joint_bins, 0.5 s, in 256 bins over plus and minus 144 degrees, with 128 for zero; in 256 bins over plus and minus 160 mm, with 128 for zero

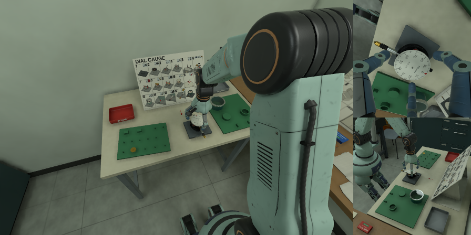R joints 7 21 106 2 45 -7, 455 -57 86, 0 0 -100, 100 -2 0, 96, tips 0 -57 147, 48 27 147, -48 28 147. Torso joints 255. Base. Head -17 50. Camera 48 187 649, 62 -19 -77, -29 -96 0

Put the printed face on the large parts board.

128 128 128 128 128 128 157 128 133 128 126 127 128 131 126 128 128 128 128 128 128 128
